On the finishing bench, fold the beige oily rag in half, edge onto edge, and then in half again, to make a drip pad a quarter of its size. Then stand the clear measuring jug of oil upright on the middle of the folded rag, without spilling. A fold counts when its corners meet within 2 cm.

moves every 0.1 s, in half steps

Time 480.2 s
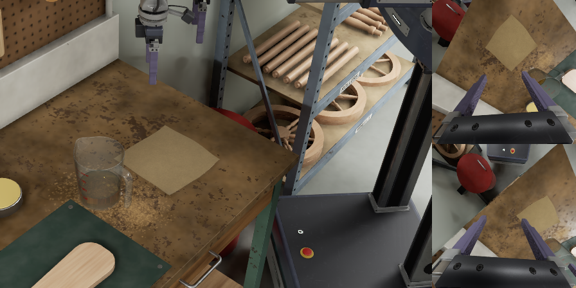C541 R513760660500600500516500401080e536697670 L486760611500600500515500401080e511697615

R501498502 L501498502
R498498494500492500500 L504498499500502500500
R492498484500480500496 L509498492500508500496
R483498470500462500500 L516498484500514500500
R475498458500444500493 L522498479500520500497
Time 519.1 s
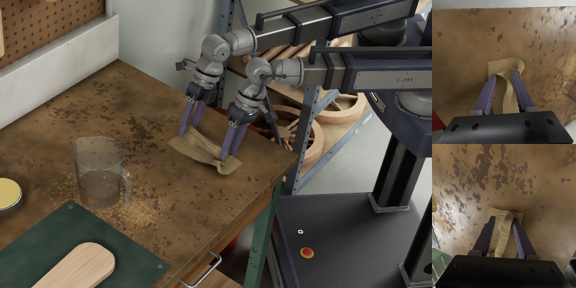C541 R511818626476593471559537571043e547760657 L539818603476593471441463429041e578760625

R510490512492500506505 L510490512492500506507
R509486511489500509500 L509486511489500509500
R508482509486500512500 L508482509486500512500
R506476508483500514500 L505476506483500514500
R505474506483500514500 L504474505483500514500
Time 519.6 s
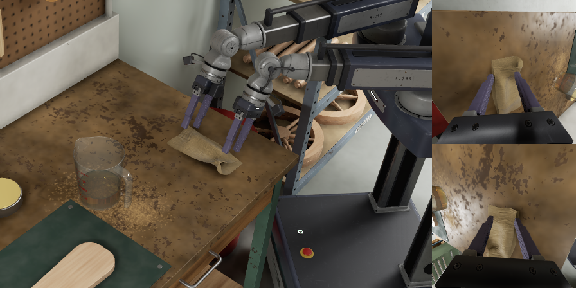C541 R513815628469587463556549567048e554760664 L540815606469587462444451433048e585760632

R503480503488500510500 L503482503488500510500
L501490502
hold
hold
hold
hold
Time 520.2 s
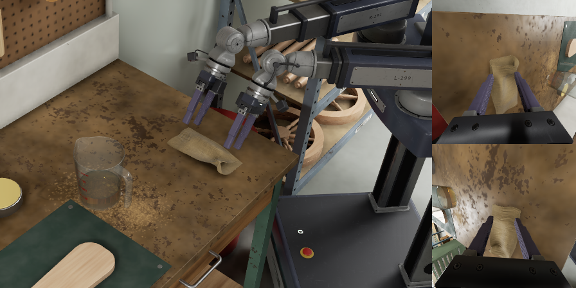C541 R513813629465584458553555564048e557760667 L541813606465584458447445436048e588760634

R500494500 L500494500
R500492500 L500492500
hold
hold
hold
R496500495502500499491 L499502498502500499491
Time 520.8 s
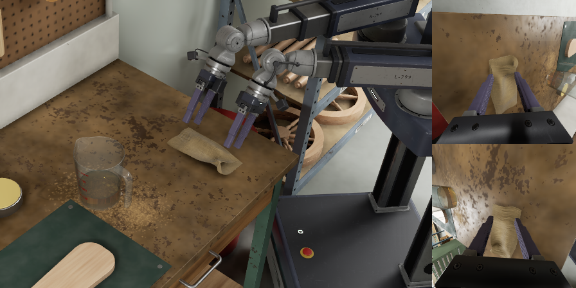C541 R513812628465584458554555564048e557759667 L541812606465584458447445436048e588759634

R493502488503500497473 L499506496505500496472
R487508475506500495500 L495514491511500491500
R479516463511500491468 L493520488515500487467
R472524453518500485500 L491528486523500481500
R468530449525500480485 L493530488528500477500
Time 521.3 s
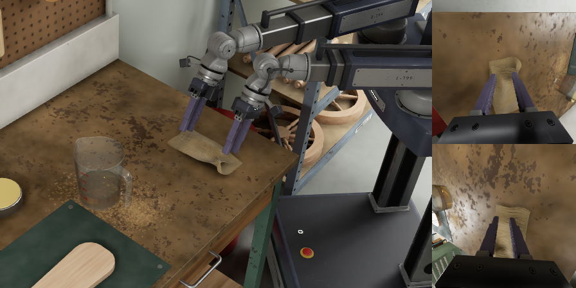C541 R509815622470589465557546568020e549759657 L540816604473590467442457431032e581759628

R477530460529500476500 L494526492529500476500
R486526477531500474500 L496520495528500477500
R496520493531500474500 L497514497526500478500
R499514498528500477500 L499510498523500481500
R500508500525500480500 L500506500520500483497
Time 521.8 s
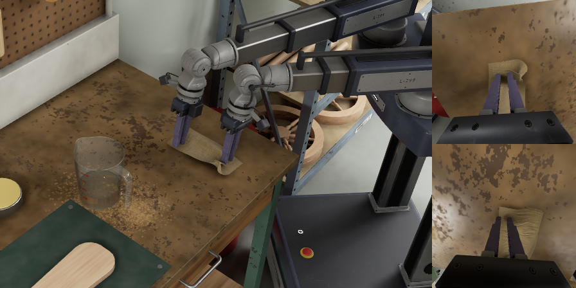C541 R506821616490599489563515576014e532759637 L538821602491599489437486424015e569759615

R501504502520500483500 L500502500515500487500
R501500502514500488500 L500500500511500491493
R501500502509500492500 L500500500506500495493
L500498500503500497503
L500498500
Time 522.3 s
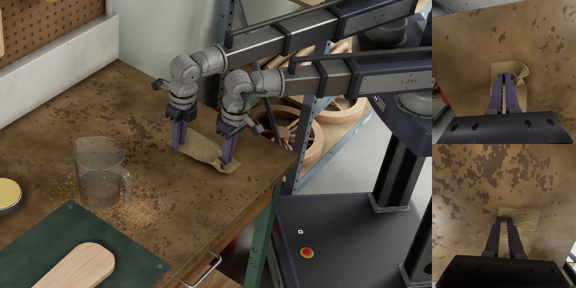C541 R506822616500600500564500577014e526759630 L538822602498600498436497423005e564759610

hold
hold
hold
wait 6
L500498500498500501511
L500498500498500501521
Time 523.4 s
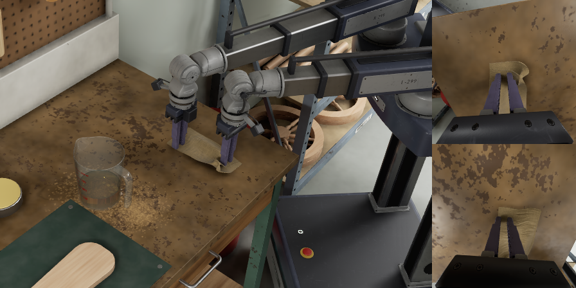C541 R506822616499600500564500577014e526759630 L538822602498600498436497423013e564759610

L497498497
L494498492498500501531
L491498489
L491498489498500501527
L491498489
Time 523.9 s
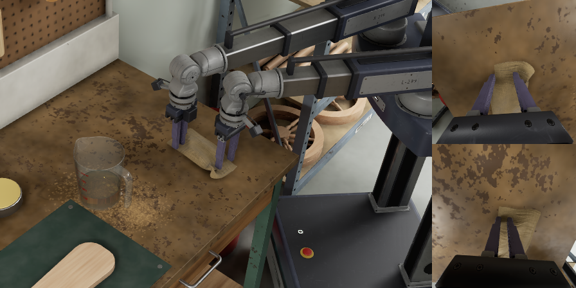C541 R506822616499600500564500577014e526759630 L537822600497600497436496423045e563759609

L492498491500500500511
L491498492
L492498494
hold
L499498498
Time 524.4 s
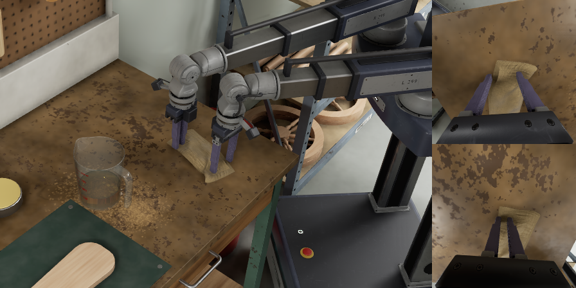C541 R506822616500600500564500577014e526759630 L535822598497600497436496423056e561759607

hold
hold
R500498503491500508500 L500498500509500505500
R500496503482500515500 L500496500517500512500
R501488502468500527500 L503490500526496522500
R498478504460502533500 L501484502530492530500
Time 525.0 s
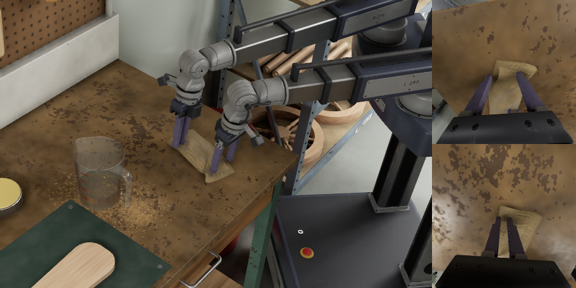C541 R506821616487598485563520575014e532759637 L535821598487599510437499422056e565759602

R497472521462502529500 L497478500522478533500
R492472540471504521500 L492478499513462531500
R486480558482504513500 L486482499506450523500
R482486572488506507500 L480484498506444516500
R482490582493506504500 L479490497506442511500
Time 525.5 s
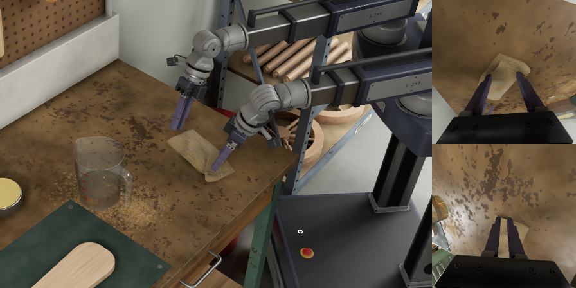C541 R503816628473591467561542567014e541759659 L532817597462592509470497405056e578759601

R484492587494506502500 L479494497508440504500
R486494590497508503500 L479498497507440499500
R489496593500510503500 L476502496506442495500
R490500594503512500500 L473504496502442493500
R489500600504512499500 L472506495501440492500
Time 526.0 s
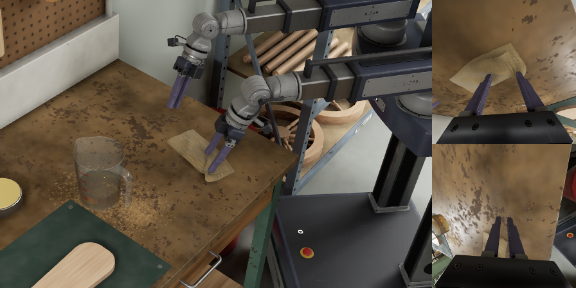C541 R500816651469590468566544561014e542759678 L526818596464593494520501402056e574759607

R489502608504514499500 L475506495501442489500
R489500615506516501500 L481508495501448486500
R490500623503516500500 L489512499506462479500
R493498620503516500500 L496516498513476471500
R496498605500514500500 L500514500517486467500
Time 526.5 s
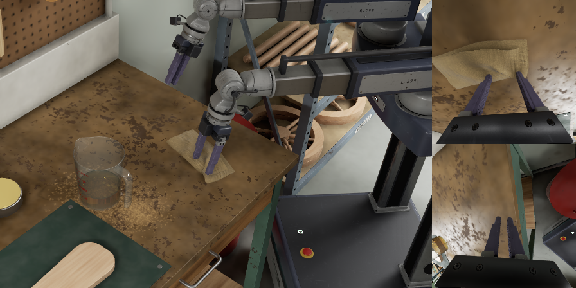C541 R497816680466590475573543553014e543759698 L522821595484598489552499415056e558759610

R500498578500510500500 L500510500519492466500
R501498548500506500500 L501504502518496475500
R502498527 L502500499513500484500
R502498512 L503498500506500492500
hold
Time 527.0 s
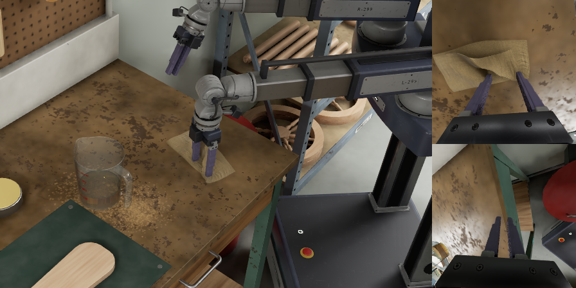C541 R497816689465590476575543550014e544759708 L522822595500600499554499416056e546759603

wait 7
R500500500 L500500500
hold
hold
R500500500
hold
hold
hold
hold
hold
hold
L502498499500500500508
L502498499500500500514
L503498497
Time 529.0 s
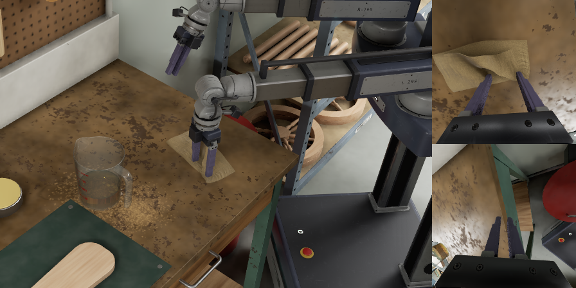C541 R497816689465590476575543550014e544760707 L522822595500600499554499416056e546760603

L505498493
L506498492
L505498493
hold
hold
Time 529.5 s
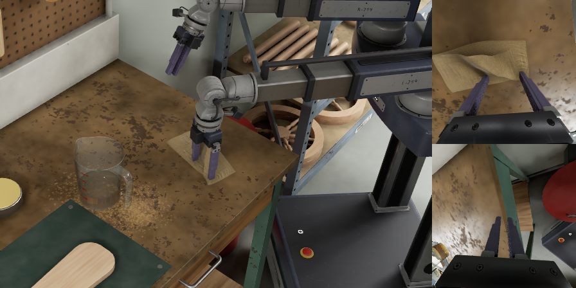C541 R497816689465590476575543550014e544760707 L523822594500600499554499416069e547760602

R502498499
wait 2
L500498497495500509500
L500496497489500522497
L503488497480500535500
L502478499473496543490
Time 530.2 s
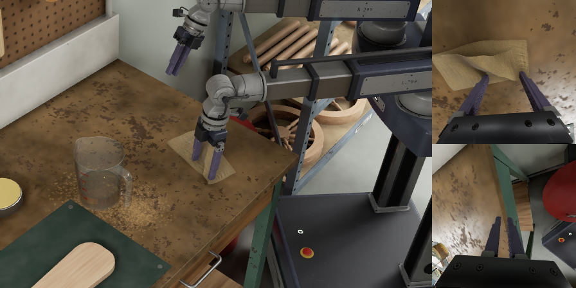C541 R497816689465590476575543550014e544760707 L523822594488599492554500416070e555760606

L502474509471480534500
L502478514477462519486
L498484520486450512500
L498490520497444513496
L501498520506442508500
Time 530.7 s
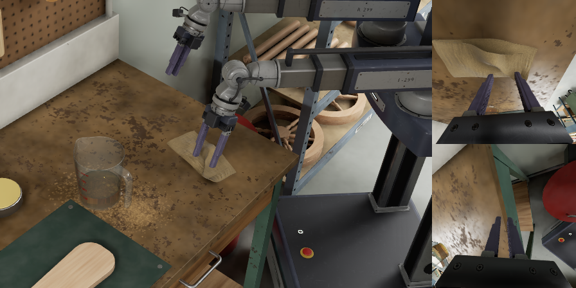C541 R497816689465590476575543550014e544760707 L523818597476592470577499437047e563760620

L503508519514444498500
L501516517521454485500
L500520513528466477500
L499518506535482476500
L501512502538494484500
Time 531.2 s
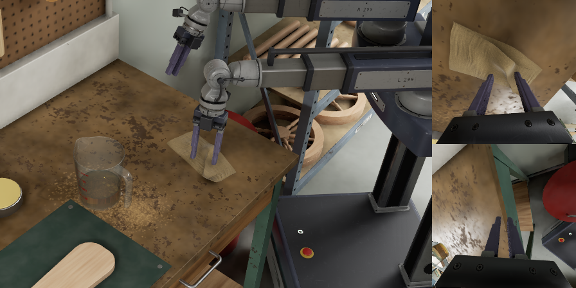C541 R497816689465590476575543550014e544760707 L523821601496598483594498467047e550760616

L503506500532500492500
L503500500522500495500
L501498502510500497497
L500498500504500499496
L500498500500502500490
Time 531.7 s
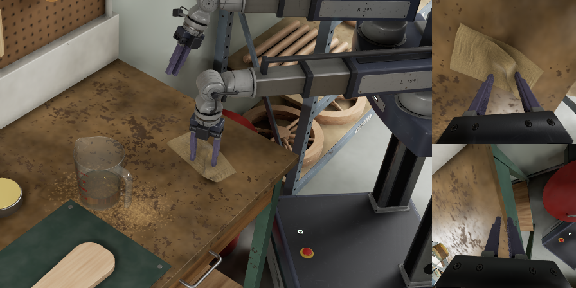C541 R497816689465590476575543550014e544759707 L523822601501600500595499468047e547759607

hold
L500498500500500500505
L501498502500500500509
hold
hold
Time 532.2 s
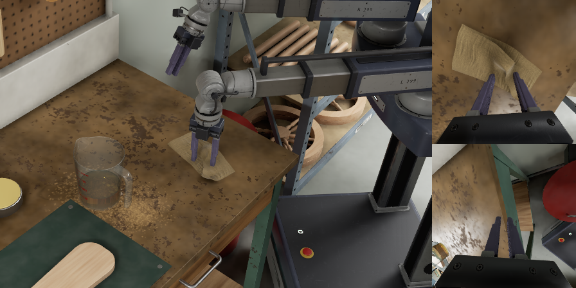C541 R497816689465590476575543550014e544760707 L523822601501600500595499468045e547760607

L500498500
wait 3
R500500500
L500500500
hold
R500500500
hold
hold
L502500499498500501508
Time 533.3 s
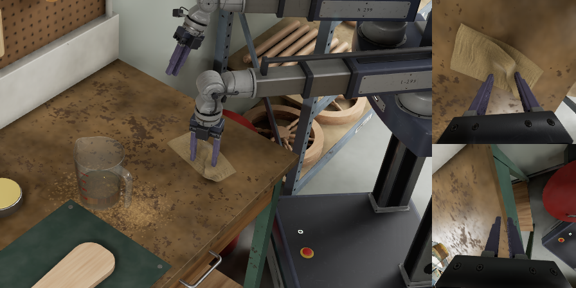C541 R497816689465590476575543550014e544760707 L523822601501600500595499468047e547760607

R500500500 L503500497498502501516
L506500498
L507500496499504498525
L511500494499506498500
L509500495500506500500
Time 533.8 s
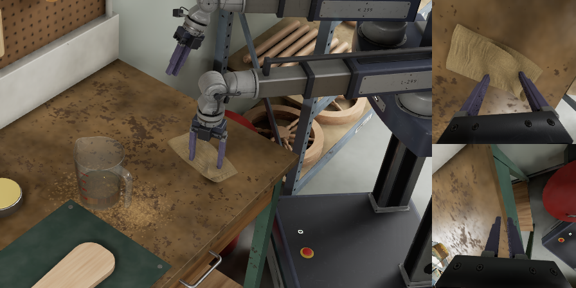C541 R497816689465590476575543550014e544760707 L525822600501600500594499465070e548760607

L508500494500506500500
L506500495499506498500
L506500495
hold
hold
hold
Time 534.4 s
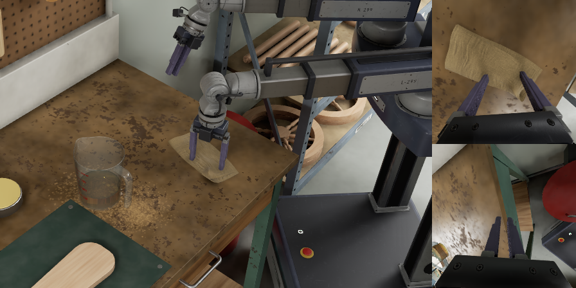C541 R497816689465590476575543550014e544760707 L525822600501600500593499463071e549760606

R500496500 L505496496
R500486500e502488499 L505488496e504488502
R500478500e502478499 L503478497e504478502
R500476500e500478497 L502476499e503478503
L501486502498500501500
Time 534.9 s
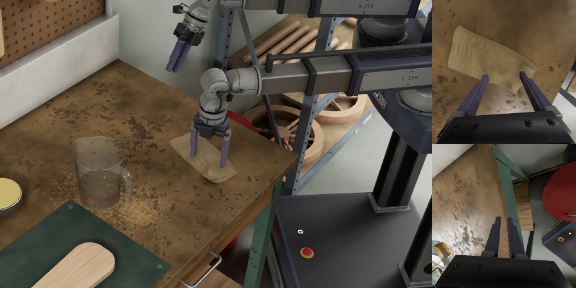C541 R497813689465590476575543550014e544757707 L526819599502600500593498462072e549757606

hold
hold
hold
L508498494501512502497
L518498487501524502500
L529498479503540503500
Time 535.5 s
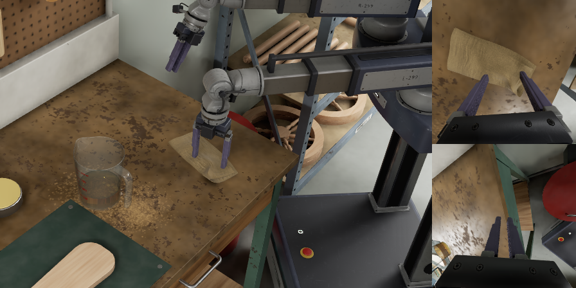C541 R497813689465590476575543550014e543756707 L527819598501600500590499456072e551756605

L536498475504550505500
L539498472504554505489
L537498472504552505487
L529498479503540503500
L520498486501526502500
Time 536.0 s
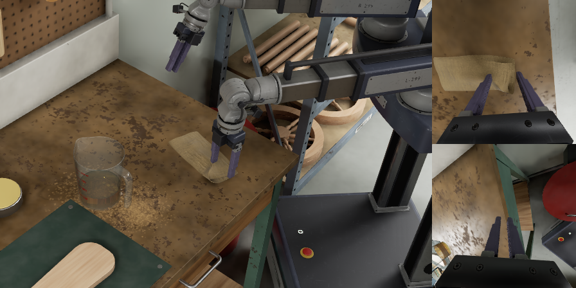C541 R497813689465590476575543550014e544756707 L536819592497600504564504423056e561756599

L509498495500514500500
hold
hold
hold
L503498495497500500500
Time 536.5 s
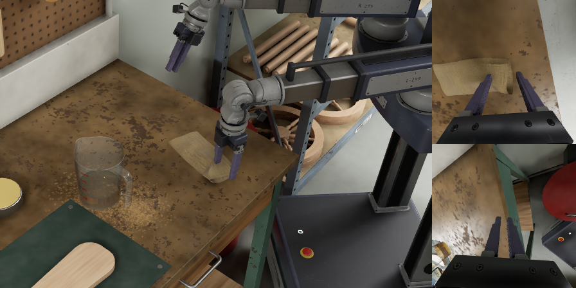C541 R497813689465590476575543550014e544756707 L537819591498600504559504419056e562756598

L505498493496500498500
L505498493
hold
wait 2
R501500502
R501506502e502508499 L500506500e500508500
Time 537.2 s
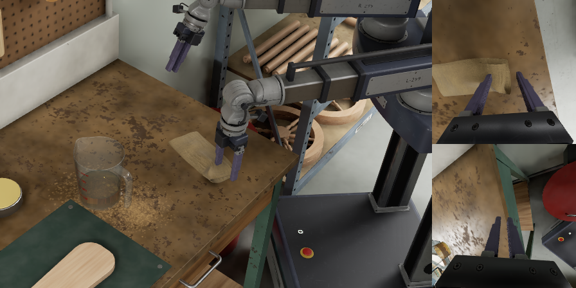C541 R497813689465590476575543550014e544756707 L538819590499600502559503419056e562756598

R501518502e502518499 L500516500e500518500
R500524500e502524499 L500524500e500524500
R500516500e500518497 L501516502e500518500
hold
R500500500 L500500500
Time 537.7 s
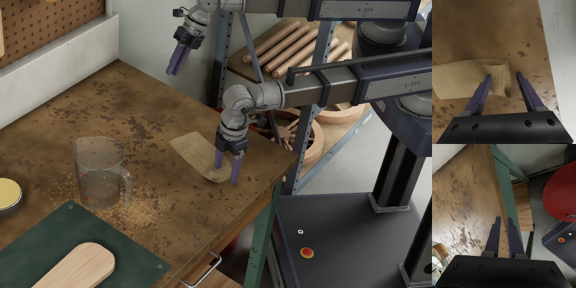C541 R497816689465590476575543550014e544760707 L538822590498600502559503419056e562760598

hold
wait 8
L500500500
R499500498
hold
R500502500
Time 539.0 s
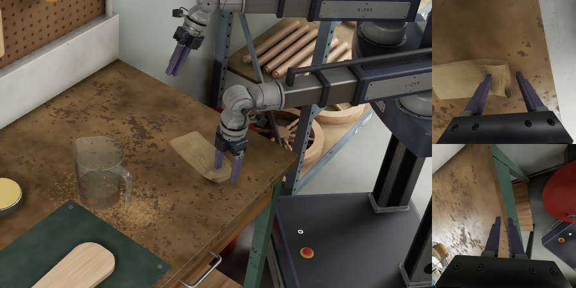C541 R497817689465590476575543550014e543760707 L538822590498600503559503419056e562760597

hold
hold
L500502500
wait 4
L497502503500500500492
L495502507500500500485
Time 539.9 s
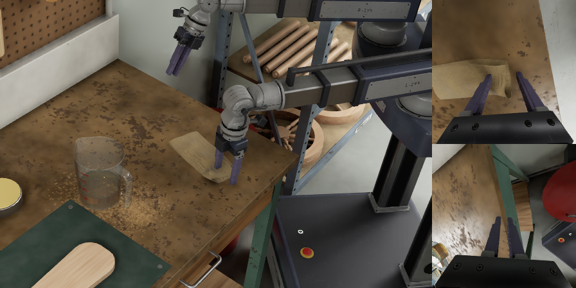C541 R497817689465590476575543550014e544760707 L538823590498600502559503419056e562760597

L492502509
L492502512502500499481
L490502513
L492502509500500500486
hold
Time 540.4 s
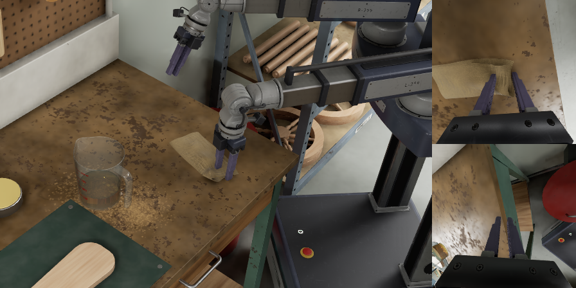C541 R497817689465590476575543550014e544760708 L536823592497600503559504419036e561760598

L495502504499500498490
L494502505499500498490
L494502502499500498495
L494502502
L494502502499498498492
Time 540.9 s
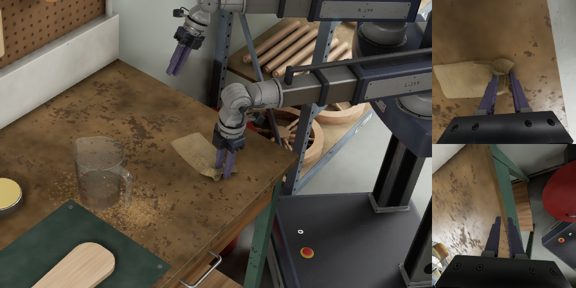C541 R497817689465590476575543550014e544760707 L536822593497600504558506419023e561760599

L493502504
L494502502
L496502501499500498500
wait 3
L497502500497500500503
hold
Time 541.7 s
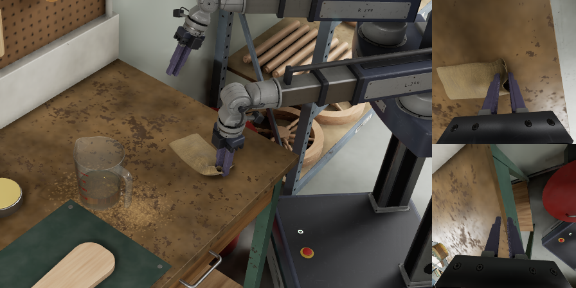C541 R497817689465590476575543550014e544760707 L535822594496600505559506419018e561760599

hold
hold
L497502500500500500500
hold
hold
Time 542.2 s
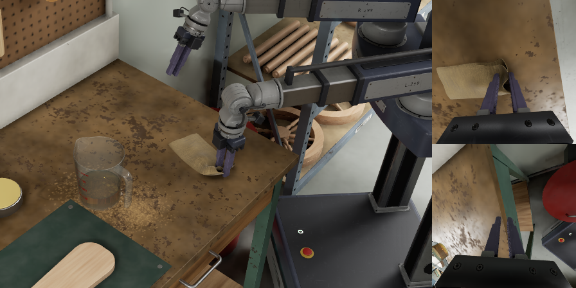C541 R497817689465590476575543550014e544760707 L536822593496600505559507419021e561760599

L497502500499500498497
hold
L497502500499500498490
L496502501499500498490
L494502502497500497491
L496502501499500498494
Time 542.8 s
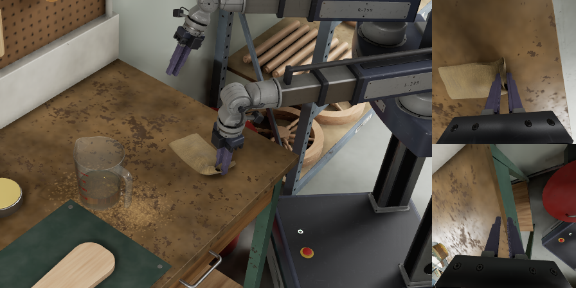C541 R497817689465590476575543550014e544760708 L535822594496600506559507419011e560760599

L494502502500500500494
L494502502500500500495
L494502502500500500500
hold
hold
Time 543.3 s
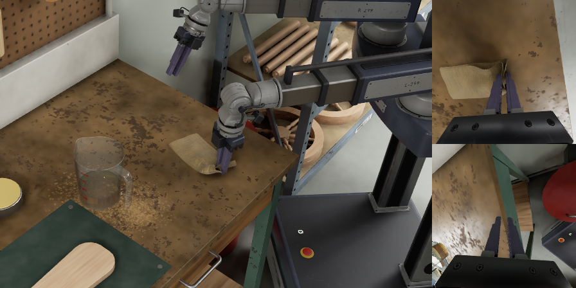C541 R497817689465590476575543550014e544760707 L535822595496600506559508419008e561760599

L494502499
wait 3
L493502501493500495500
L493502501487498490500
L493502501479498484500
L493500501472500479500
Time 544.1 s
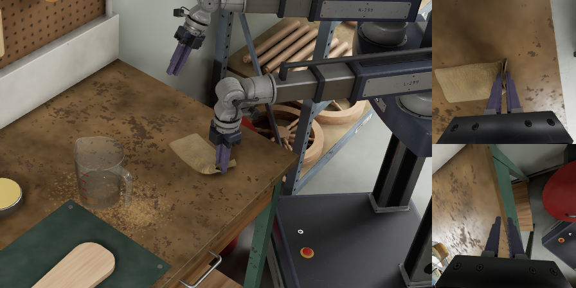C541 R498816689464590476575543550014e544760707 L535822595502600497559496420007e557760603

L496502498500500500500
L496504498508500506500
hold
L497504497511500507500
hold
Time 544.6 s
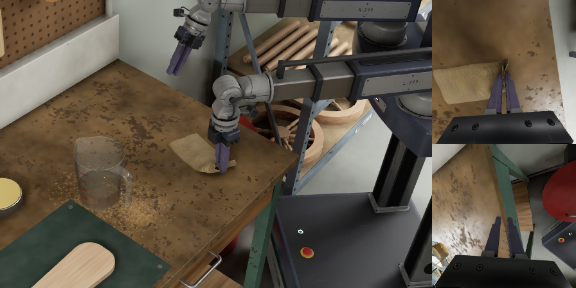C541 R498816689465590476575543550014e544760707 L535822595502600499559498419006e556760604

L495504497499500498500
hold
hold
R495502497 L496504498499500498500
L496504498504500502500
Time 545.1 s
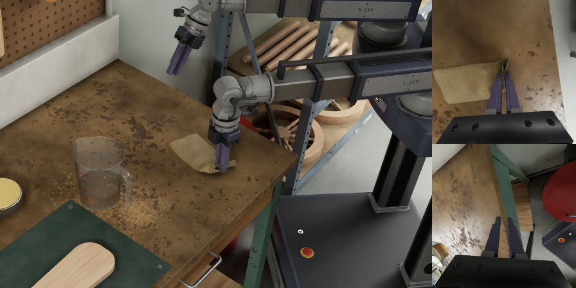C541 R498816689464590476575543550014e544760707 L535822595503600498559497419006e556760604

L496504498505502503500
L497504497507502502500
R496504498 L497504497505502503500
L497504497504500502500
hold
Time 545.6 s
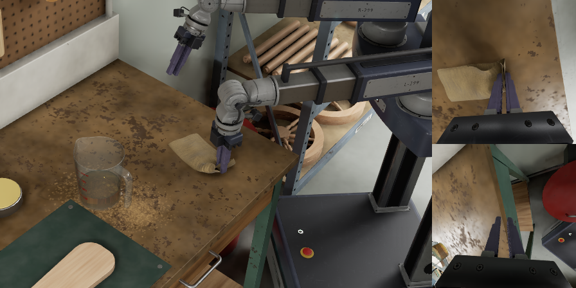C541 R498816689465590476575543550014e544760707 L535822595499600503558503419006e559760601

hold
L496504498
hold
L497504497
hold
L496502495497498497500
L498502494
L499502493499500498500
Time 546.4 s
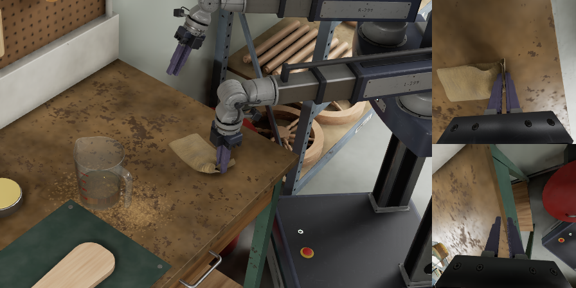C541 R498816689464590476575543550014e544760707 L535822595499600502558503419006e558760601

hold
hold
L501504489
L503504487497498497500
hold
